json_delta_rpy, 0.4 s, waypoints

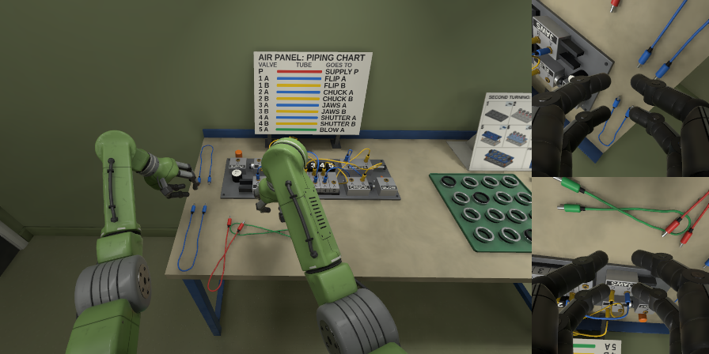R 578 -21 159, 34 6 -94, -18 98 0, 21, tips 19 -19 147, 18 18 147, -18 19 146, -18 -19 147. L 654 243 144, 32 -40 -86, -38 78 -50, 18, tips 18 17 147, 18 -17 147, -18 -17 146, -18 17 146. Base. Head 0 46. Camera 115 1 741, 70 0 -72, 0 -100 0

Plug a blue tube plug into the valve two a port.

{"right": {"position": {"x": 0.0, "y": 0.2, "z": 0.1}, "grip": 0.16, "thumb": {"thumb_x": 0.0, "thumb_y": -0.1, "thumb_z": 0.0}, "index": {"index_x": 0.0, "index_y": -0.4, "index_z": 0.0}, "middle": {"middle_x": 0.0, "middle_y": 0.1, "middle_z": 0.0}, "ring": {"ring_x": 0.0, "ring_y": -0.1, "ring_z": 0.0}}, "left": {"position": {"x": 5.2, "y": -3.4, "z": -11.1}, "rotation": {"roll": -13.0, "pitch": 9.9, "yaw": 20.7}, "thumb": {"thumb_x": 0.0, "thumb_y": 0.5, "thumb_z": 0.2}, "index": {"index_x": 0.0, "index_y": -0.2, "index_z": 0.2}, "middle": {"middle_x": 0.0, "middle_y": -0.7, "middle_z": 0.0}, "ring": {"ring_x": 0.0, "ring_y": -0.1, "ring_z": 0.0}}}
